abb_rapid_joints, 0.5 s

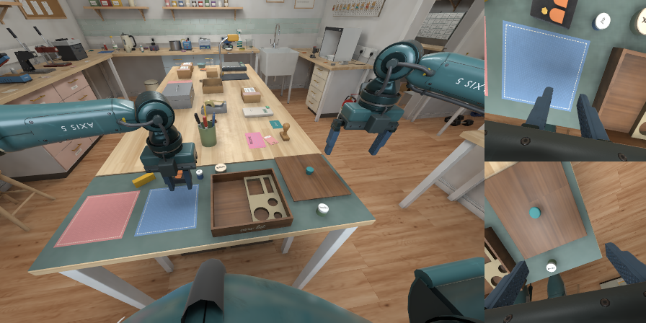R joints 115 69 -103 104 -79 98 -135, 425 -359 165, 0 0 -100, -18 -98 0, 110. L joints 100 32 -98 104 -83 86 -110, 435 103 93, 1 1 -100, -2 -100 -1, 36. Torso joints 381. Base. Camera 112 -14 437, 75 -12 -66, -16 -99 0
T_ROB_R: MoveAbsJ [115.0,68.7,-103.0,103.7,-78.9,98.2,-135.1], vmax, fine, tool0;
T_ROB_R: g_MoveTo 110.0;
T_ROB_L: MoveAbsJ [100.3,32.4,-98.1,104.4,-82.7,85.8,-110.2], vmax, fine, tool0;
T_ROB_L: g_MoveTo 35.6;
Set_torso [381.1];
Set_base [0.0,0.0,0.0];

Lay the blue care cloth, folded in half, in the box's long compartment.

T_ROB_R: MoveAbsJ [114.9,69.7,-102.8,102.7,-79.6,98.8,-136.5], vmax, fine, tool0;
T_ROB_L: MoveAbsJ [99.5,31.3,-98.2,105.3,-83.3,85.0,-108.3], vmax, fine, tool0;
T_ROB_L: g_MoveTo 25.6;
Set_base [-0.1,0.0,0.0];
